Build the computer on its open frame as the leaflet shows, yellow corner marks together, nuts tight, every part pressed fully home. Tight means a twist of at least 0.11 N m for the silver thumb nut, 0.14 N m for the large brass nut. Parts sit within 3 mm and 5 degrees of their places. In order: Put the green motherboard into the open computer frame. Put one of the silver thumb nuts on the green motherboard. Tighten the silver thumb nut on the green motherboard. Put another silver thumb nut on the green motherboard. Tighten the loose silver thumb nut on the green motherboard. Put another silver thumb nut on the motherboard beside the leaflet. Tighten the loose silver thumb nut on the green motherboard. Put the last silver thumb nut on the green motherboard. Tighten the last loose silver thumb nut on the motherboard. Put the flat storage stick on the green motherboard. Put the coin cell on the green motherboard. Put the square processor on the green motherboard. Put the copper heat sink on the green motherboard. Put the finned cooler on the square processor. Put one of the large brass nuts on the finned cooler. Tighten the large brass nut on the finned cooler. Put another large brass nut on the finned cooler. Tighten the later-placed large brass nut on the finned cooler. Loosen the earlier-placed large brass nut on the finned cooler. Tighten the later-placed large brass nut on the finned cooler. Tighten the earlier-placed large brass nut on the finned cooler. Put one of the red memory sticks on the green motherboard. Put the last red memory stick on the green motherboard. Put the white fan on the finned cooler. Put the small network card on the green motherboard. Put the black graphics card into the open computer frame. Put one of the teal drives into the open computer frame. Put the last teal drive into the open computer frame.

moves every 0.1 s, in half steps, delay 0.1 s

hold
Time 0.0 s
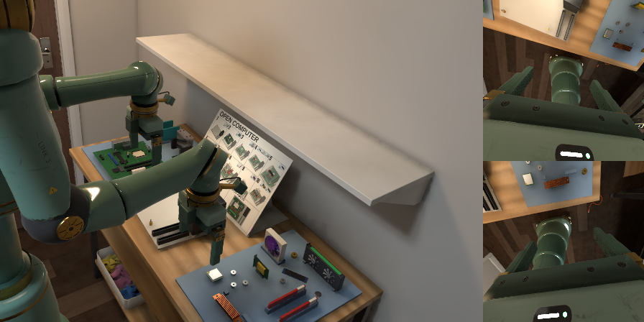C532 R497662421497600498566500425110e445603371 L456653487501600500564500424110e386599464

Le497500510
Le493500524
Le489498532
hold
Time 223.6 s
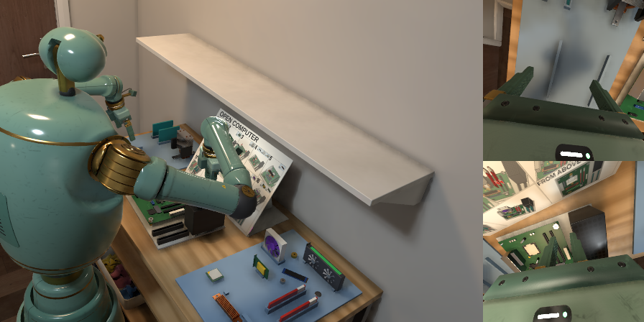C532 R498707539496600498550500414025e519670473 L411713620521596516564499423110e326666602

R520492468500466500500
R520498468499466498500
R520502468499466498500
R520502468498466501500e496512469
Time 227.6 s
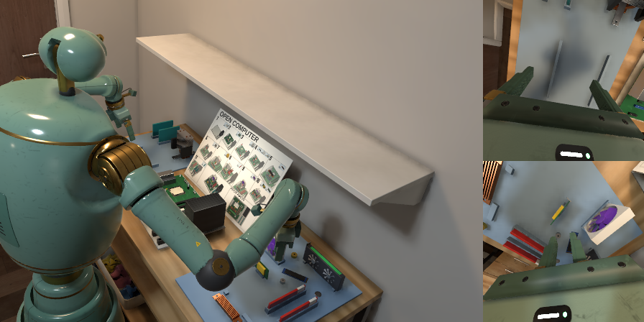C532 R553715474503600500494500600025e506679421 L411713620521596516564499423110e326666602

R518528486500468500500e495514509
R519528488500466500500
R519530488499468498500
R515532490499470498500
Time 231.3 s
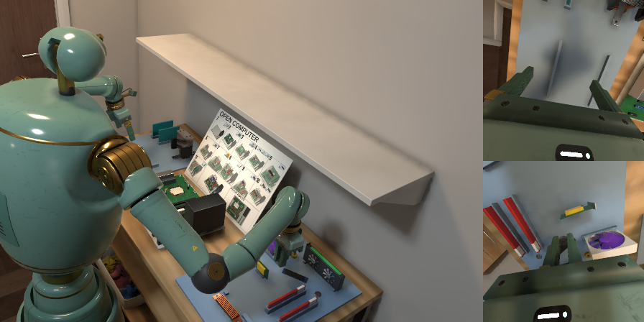C532 R553719474504600501445501584015e504684423 L411713620521597516564499423110e326666602

R444470565501474502500e524474506
R435480573501472502500
R430482573501472502500
R432482572503472501500
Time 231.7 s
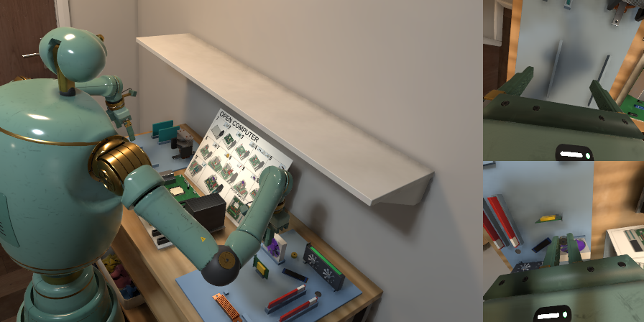C532 R540712487503600502430501572015e509678423 L411713620521597516564499423110e326666602

R435482573503472501500
R435482575501472502500
R433482576501470502500
R433482574501470502500e523490564
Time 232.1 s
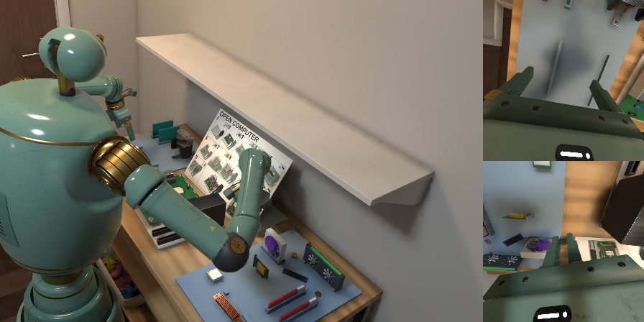C532 R526709503503600502417501555015e514676433 L411713620521597516564499423110e326666602

R435482573503472501500e525482568
R440488576502474499500
R444496576500474500500e512494579
R446498580501472502500
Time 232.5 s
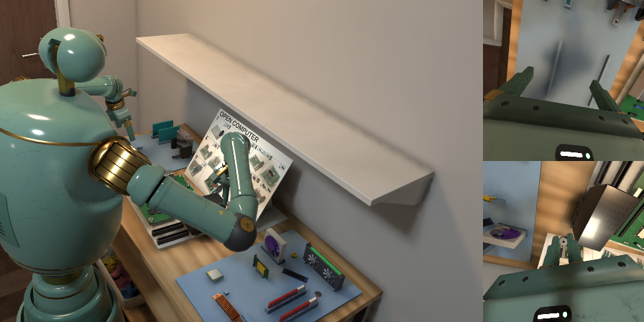C532 R512706519502600503407501537015e519674448 L411713620521597516564499423110e326666602

R444496581503472501500e500498586
R444498581503472501500
R444500581502472499500
R445500578502474499500
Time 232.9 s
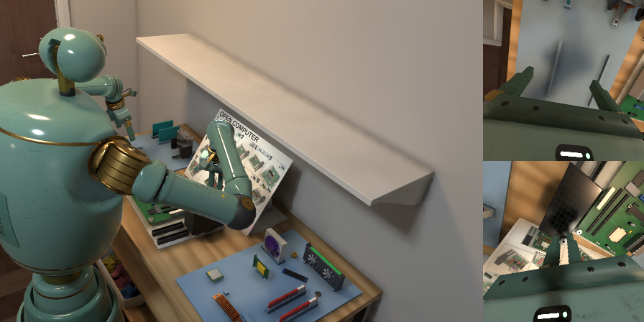C532 R500706537501600503401500516015e519673467 L411713620521597516564499423110e326666602

R447500577502474499500e479490582
R449508578501472502500
R450516580503472501500
R450520580502474499500
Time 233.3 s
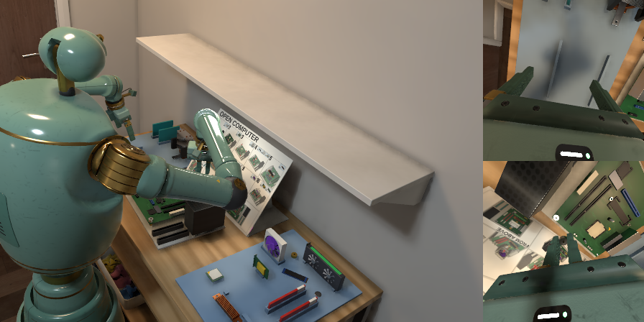C532 R488708554500600503400500495015e513672486 L411713620521596516564499423110e326666602

R451520582502474499500
R451520582502472499500
R450522580502472499500
R449520578503474501500
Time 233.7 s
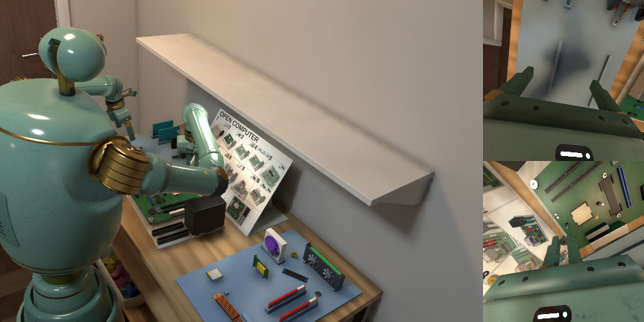C532 R477712571499600502403500475015e500676503 L411713620521597516564499423110e326666602

R450520576504474500500
R461526563504478499500
R472534543502484499500
R485538523503490501500
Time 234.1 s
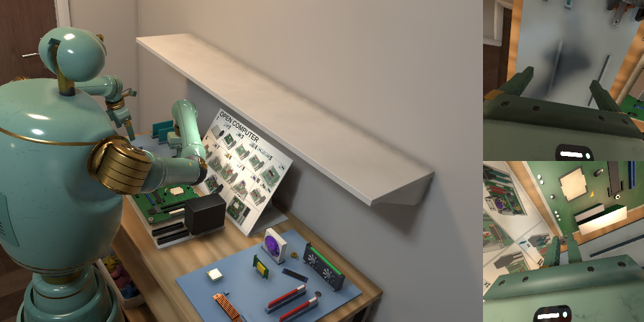C532 R468718586499600502409500458015e484676516 L411713621521597516564499423110e326666602

R494540507
R499526498502500499500
hold
hold
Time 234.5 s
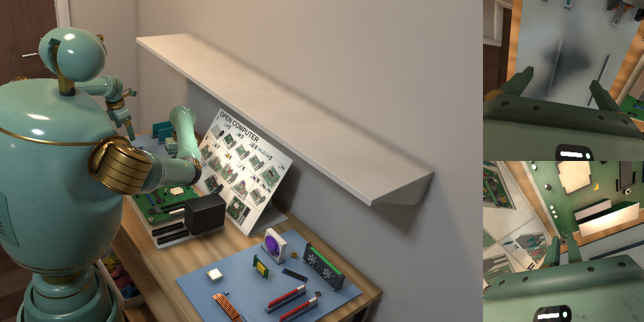C532 R466724588499600503410500456015e479678517 L411713620521597516564499423110e326666602

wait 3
R500502500500496500500
R500504500500492500500
R500506500500488500500
R501508497500486500500
